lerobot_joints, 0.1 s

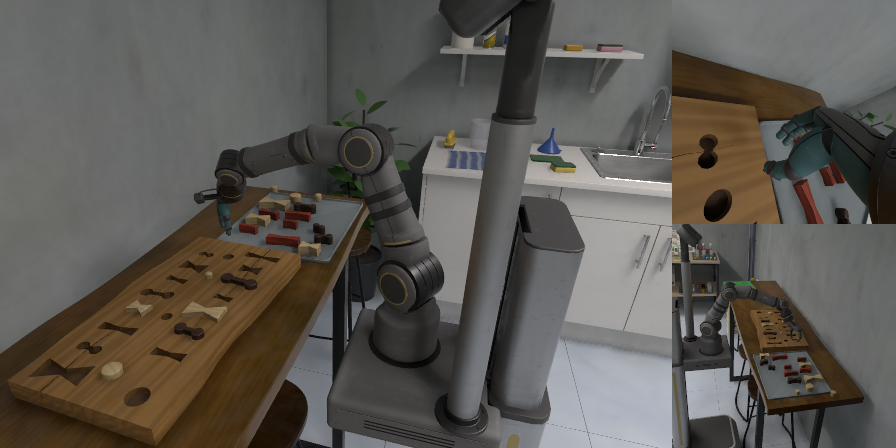R joints 30 19 23 93 -43 49 66, 540 -153 83, 0 1 -100, 61 -79 -1, 33, tips 12 16 104, 20 62 105, 5 62 105. Torso joints 589. Base. Camera 1 746 580, 24 -87 -43, -96 -27 1
{"j1.pos": 29.9, "j2.pos": 18.7, "j3.pos": 22.9, "j4.pos": 93.1, "j5.pos": -43.2, "j6.pos": 48.7, "j7.pos": 66.3, "grip.pos": 42, "thumb_x.pos": 12.5, "thumb_y.pos": 16.2, "thumb_z.pos": 104.4, "index_x.pos": 19.7, "index_y.pos": 62.2, "index_z.pos": 105.3, "middle_x.pos": 5.2, "middle_y.pos": 62.3, "middle_z.pos": 105.4, "t1.pos": 589.3, "forward.pos": 0.0, "left.pos": 0.0, "turn_left.pos": 0.0}

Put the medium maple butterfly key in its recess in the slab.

{"j1.pos": 30.2, "j2.pos": 25.2, "j3.pos": 17.9, "j4.pos": 83.6, "j5.pos": -44.7, "j6.pos": 54.9, "j7.pos": 71.1, "grip.pos": 41, "thumb_x.pos": 12.3, "thumb_y.pos": 16.9, "thumb_z.pos": 104.5, "index_x.pos": 19.8, "index_y.pos": 61.6, "index_z.pos": 105.2, "middle_x.pos": 5.6, "middle_y.pos": 61.9, "middle_z.pos": 104.7, "t1.pos": 589.3, "forward.pos": 0.0, "left.pos": 0.0, "turn_left.pos": 0.0}
